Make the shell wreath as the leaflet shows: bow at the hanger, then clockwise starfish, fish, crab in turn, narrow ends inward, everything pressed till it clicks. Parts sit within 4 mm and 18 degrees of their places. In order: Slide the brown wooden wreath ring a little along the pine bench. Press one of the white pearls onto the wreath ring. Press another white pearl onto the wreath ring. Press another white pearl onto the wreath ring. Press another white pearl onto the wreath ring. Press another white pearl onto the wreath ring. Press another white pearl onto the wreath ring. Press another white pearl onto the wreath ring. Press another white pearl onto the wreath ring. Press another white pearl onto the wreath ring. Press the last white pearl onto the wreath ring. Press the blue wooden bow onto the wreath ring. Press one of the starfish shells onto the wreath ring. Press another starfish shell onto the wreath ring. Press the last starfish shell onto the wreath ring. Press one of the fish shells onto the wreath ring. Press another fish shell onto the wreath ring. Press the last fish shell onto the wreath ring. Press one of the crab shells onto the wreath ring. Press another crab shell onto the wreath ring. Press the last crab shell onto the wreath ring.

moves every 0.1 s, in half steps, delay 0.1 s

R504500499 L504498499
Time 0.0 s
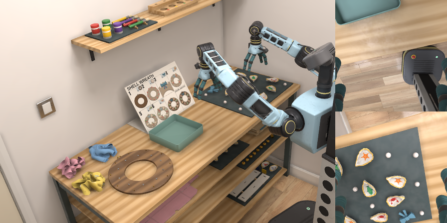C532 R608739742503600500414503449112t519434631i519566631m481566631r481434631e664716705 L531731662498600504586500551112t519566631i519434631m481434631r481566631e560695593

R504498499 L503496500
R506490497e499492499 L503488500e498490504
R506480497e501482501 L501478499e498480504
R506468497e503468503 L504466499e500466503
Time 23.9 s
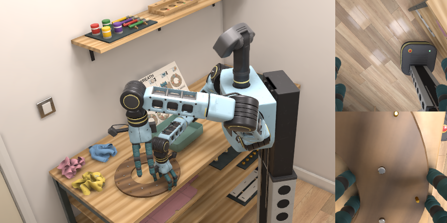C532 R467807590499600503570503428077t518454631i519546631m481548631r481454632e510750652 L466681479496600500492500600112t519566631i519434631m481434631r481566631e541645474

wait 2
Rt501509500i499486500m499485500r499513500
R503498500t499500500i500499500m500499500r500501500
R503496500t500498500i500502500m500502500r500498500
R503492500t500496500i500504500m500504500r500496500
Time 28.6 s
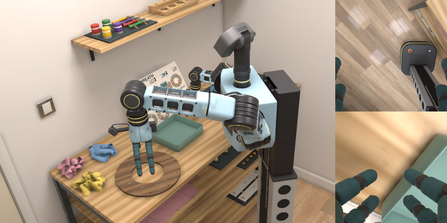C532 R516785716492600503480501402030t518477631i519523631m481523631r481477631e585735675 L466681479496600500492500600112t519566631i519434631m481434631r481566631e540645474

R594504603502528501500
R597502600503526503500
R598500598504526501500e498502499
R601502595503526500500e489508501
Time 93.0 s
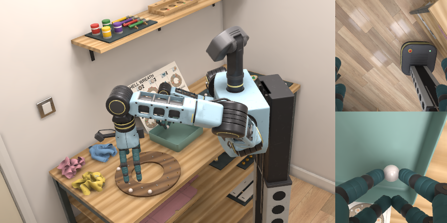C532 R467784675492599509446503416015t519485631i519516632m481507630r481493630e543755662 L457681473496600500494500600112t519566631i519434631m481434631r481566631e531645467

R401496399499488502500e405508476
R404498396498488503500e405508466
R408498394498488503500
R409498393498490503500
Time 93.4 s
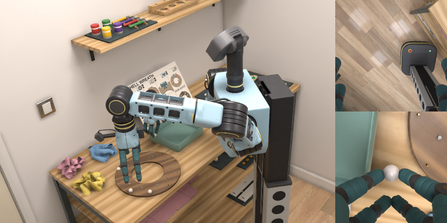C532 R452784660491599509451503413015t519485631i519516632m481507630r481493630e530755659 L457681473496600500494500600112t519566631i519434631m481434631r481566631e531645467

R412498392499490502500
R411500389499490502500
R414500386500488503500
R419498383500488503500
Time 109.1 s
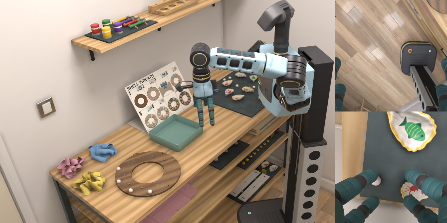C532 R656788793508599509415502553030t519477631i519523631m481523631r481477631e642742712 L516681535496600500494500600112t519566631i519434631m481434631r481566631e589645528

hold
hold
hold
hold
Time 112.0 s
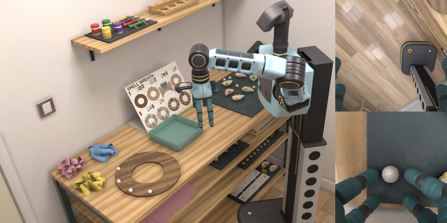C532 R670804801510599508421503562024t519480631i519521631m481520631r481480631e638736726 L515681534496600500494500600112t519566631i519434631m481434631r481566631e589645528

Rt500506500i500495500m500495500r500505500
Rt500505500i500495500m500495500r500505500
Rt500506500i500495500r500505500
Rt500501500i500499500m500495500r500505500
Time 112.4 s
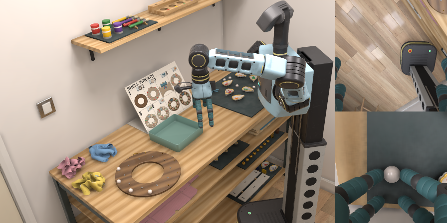C532 R670804800510599508421503562016t519485632i519518632m481515631r481485631e638736726 L515681534496600500494500600112t519566631i519434631m481434631r481566631e589645528

Rt500500499m500495500r500505500
Ri500500499r500505500
Rm500495500r500505500
Rm500495500r500505500
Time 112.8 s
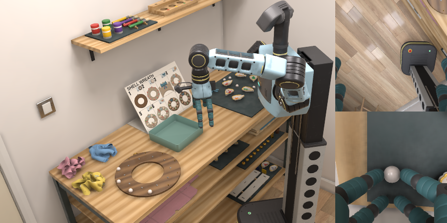C532 R670804800510599508421503562017t519485631i519518631m481510631r481491631e638736726 L515681534496600500494500600112t519566631i519434631m481434631r481566631e589645528

Rr500505500
Rr500502500
R500488500t500502500i500497499m500498499r500502499
R499468502
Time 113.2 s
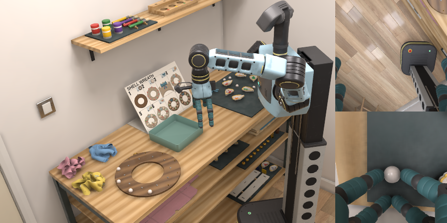C532 R670804800510599508421503562018t519485631i519518631m481508631r481493631e638736726 L515681534496600500494500600112t519566631i519434631m481434631r481566631e589645528

R492444501500496500500i500496499
R478422498500488500500t500502499m500498499r500502499
R454416494500480500500
R423422490500474500500
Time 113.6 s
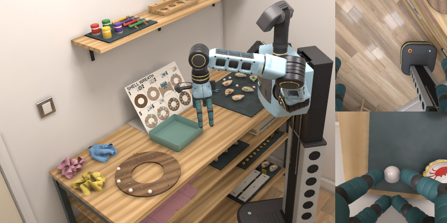C532 R668795801510599509419503559016t519485631i519517631m481507631r481493631e640735724 L515681534496600500494500600112t519566631i519434631m481434631r481566631e589645528

R394440485499470502500e496528469
R377460478499468502500
R368476474499466502500
R364490471499466502500
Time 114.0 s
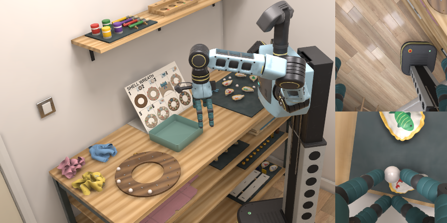C532 R648784798509599511409503542016t519485631i519517631m481507631r481493631e641741717 L515681534496600500494500600112t519566631i519434631m481434631r481566631e589645528

R363496470498466503500
R364498468498466503500
R364502466498466503500
R366504463499466502500
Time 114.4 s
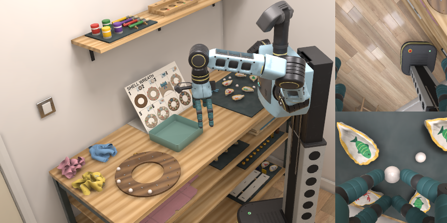C532 R628784794506599512403503526016t519485631i519517631m481507631r481493631e638744714 L515681534496600500494500600112t519566631i519434631m481434631r481566631e589645528

R366504460499466502500e469524494
R367502455499466502500
R367500453499466502500
R369500452499466502500
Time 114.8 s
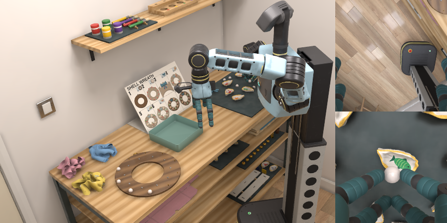C532 R606784787504599513400504506016t519485631i519517631m481507631r481493631e634748713 L515681534496600500494500600112t519566631i519434631m481434631r481566631e589645528

R372498449499466502500
R371498443498466503500
R372498439499466502500
R375498436499466502500
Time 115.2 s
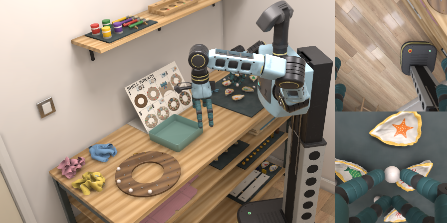C532 R584784779502599513401504487016t519486631i519517631m481507631r481493631e629751714 L515681534496600500494500600112t519566631i519434631m481434631r481566631e589645528

R377498433500466503500
R381500428498466503500e452516513
R383500425498466503500
R389498422499466502500
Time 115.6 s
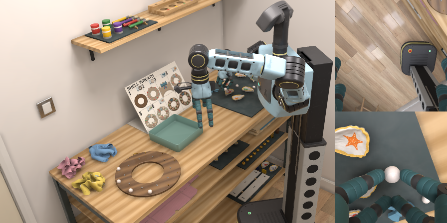C532 R561784766499599513406503465016t519486631i519517631m481507631r481493631e620753717 L515681534496600500494500600112t519566631i519434631m481434631r481566631e589645528

R391496418499466502500
R393496412499466502500
R394496408499466502500
R397498405499466502500
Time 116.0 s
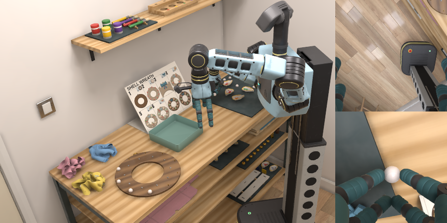C532 R542784752497599512415504448016t519486631i519517631m481507631r481493631e611755720 L515681534496600500494500600112t519566631i519434631m481434631r481566631e589645528

R401498403499466502500
R408496401498466503500
R414496396498466503500
R415496391499466502500e427508485
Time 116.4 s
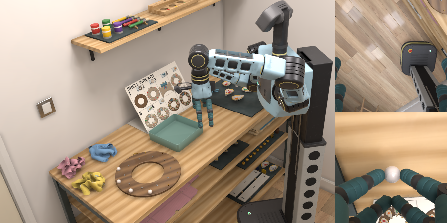C532 R527784738495599511425503434016t519486631i519517631m481507631r481493631e602755722 L515681534496600500494500600112t519566631i519434631m481434631r481566631e589645528

R417498386499466502500
R420500382499466502500
R424500381499466502500
R429500377498466503500
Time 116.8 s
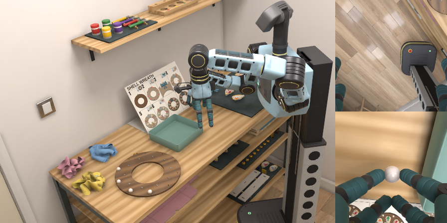C532 R512784716492599510441504419016t519486631i519517631m481507631r481493631e586756718 L515681534496600500494500600112t519566631i519434631m481434631r481566631e589645528

R432500377498466503500
R436498375498466503500
R436498375499466502500
R439500375499466502500
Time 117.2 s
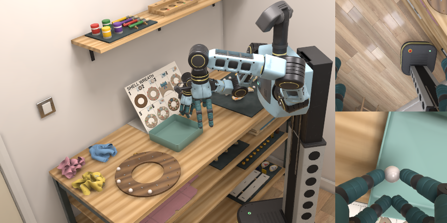C532 R500784696490599508458503409016t519486631i519517631m481507631r481493631e574756711 L515681534496600500494500600112t519566631i519434631m481434631r481566631e589645528

R443502373499466502500e431488435
R447500374499466502500e437486432
R451498372499466502500
R454498369499466502500
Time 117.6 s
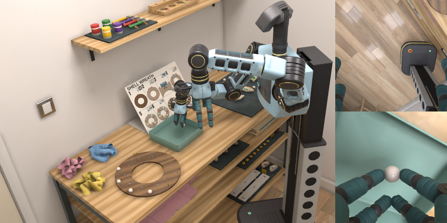C532 R490784675489599506477503403015t519486631i519517631m481507631r481493631e562753700 L515681534496600500494500600112t519566631i519434631m481434631r481566631e589645528

R465498390499472502500
R478496431
hold
hold
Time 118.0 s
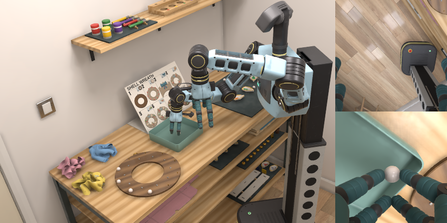C532 R485784660489599505489503401015t519486631i519517631m481507631r481493631e556750692 L515681533496600500494500600112t519566631i519434631m481434631r481566631e590645528

hold
hold
R502500501
hold
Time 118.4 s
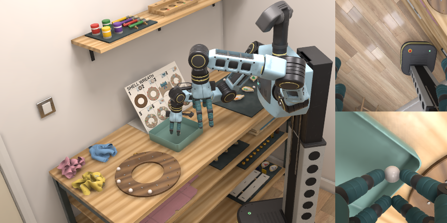C532 R485784660488599504489503401015t519486631i519517631m481507631r481493631e556750692 L515681534496600500494500600112t519566631i519434631m481434631r481566631e589645528

R496500479499494502500
R486502438499482502500
R476504399500474500500
R470508377500468500500
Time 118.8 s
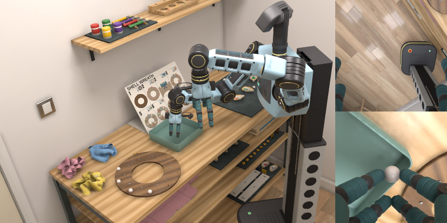C532 R482785652488599503496502400015t519486631i519517631m481507631r481493631e553748687 L515681534496600500494500600112t519566631i519434631m481434631r481566631e589645528

R470518371500468500500
R473530376499466502500
R483542399499468502500
R493552435498472503500
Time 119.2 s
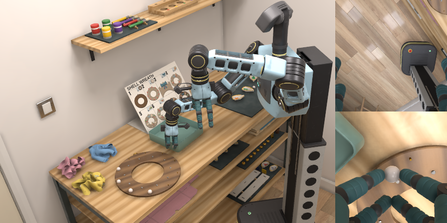C532 R477788633488599501513503401015t519486631i519517631m481507631r481493631e548741676 L515681533496600500494500600112t519566631i519434631m481434631r481566631e590645528

R498548468498480503500
R500534487
R501518496
hold
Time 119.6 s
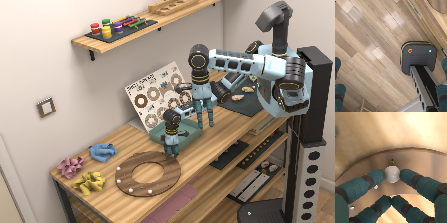C532 R476796626487599499524502403015t519486631i519517631m481507631r481493631e546737670 L515681534496600500494500600112t519566631i519434631m481434631r481566631e590645528

hold
hold
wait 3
R503496505
hold
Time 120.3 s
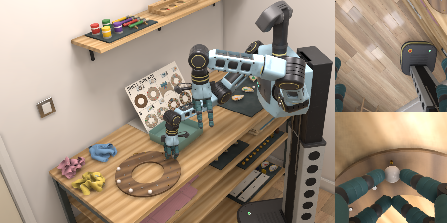C532 R476797626487599499524502403015t519486631i519517631m481507631r481493631e547738670 L515681534496600500494500600112t519566631i519434631m481434631r481566631e590645528

hold
hold
hold
R503502502
R503504502
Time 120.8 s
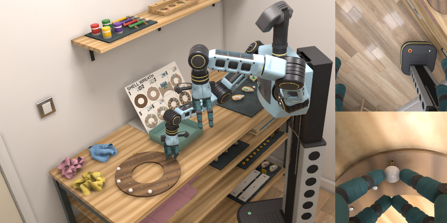C532 R476796627487599499524502403015t519486631i519517631m481507631r481493631e547738670 L515681534496600500494500600112t519566631i519434631m481434631r481566631e590645528

R505508504
R503512502
R503514502
R503514502
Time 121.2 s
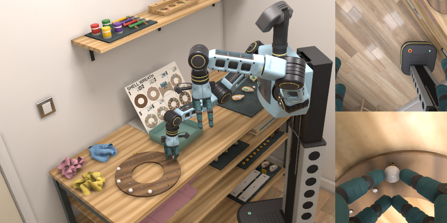C532 R477798627487599499524502403015t519486631i519517631m481507631r481493631e547738670 L515681534496600500494500600112t519566631i519434631m481434631r481566631e590645528

R503512502
R503512502
R503512502
R502512501
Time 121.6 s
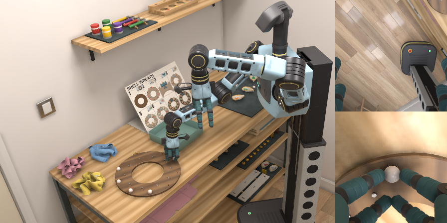C532 R477801627487599499524502403015t519486631i519517631m481507631r481493631e547738670 L515681534496600500494500600112t519566631i519434631m481434631r481566631e590645528

R502514501
R503514502
R503512502
hold
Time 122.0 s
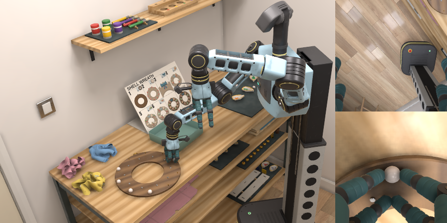C532 R477803627487599499524502403015t519486631i519517631m481507631r481493631e547738669 L515681534496600500494500600112t519566631i519434631m481434631r481566631e590645528

R502506504
hold
hold
R502500501t500501500i500498500
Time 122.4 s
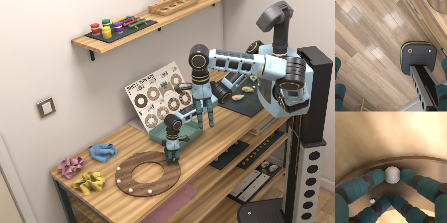C532 R477803627487599499524502403015t518486630i519517630m481507631r481493631e547737669 L515681534496600500494500600112t519566631i519434631m481434631r481566631e589645528

R502492501t500501500i500499500m500499500r500501500
R503474502t500498500i500502500m500502500r500498500
R502450507500500500500t500496500i500504500m500504500r500496500
R511428524500504500500t500492500i500508500m500512500r500488500
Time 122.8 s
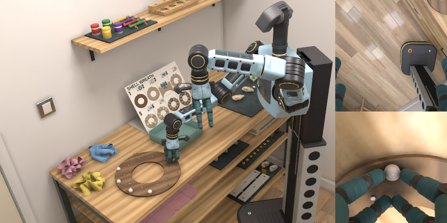C532 R476800627487599499524502403018t518484631i519518631m481509631r481492631e547738670 L515681534496600500494500600112t519566631i519434631m481434631r481566631e589645528

R520418549500508500500i500506500m500514500r500485500
R532428579500514500500i500502500m500512500
R539448605501518498500
R545470623501520498500
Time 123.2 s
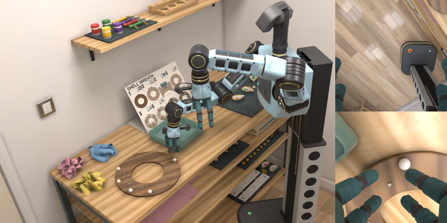C532 R481787638486599500517502402030t518478631i519523631m481522631r481478631e550745680 L515681534496600500494500600112t519566631i519434631m481434631r481566631e590645528

R548484633501520498500
R551492635501520498500e555540582
R551498635501520498500
R549502634501520498500
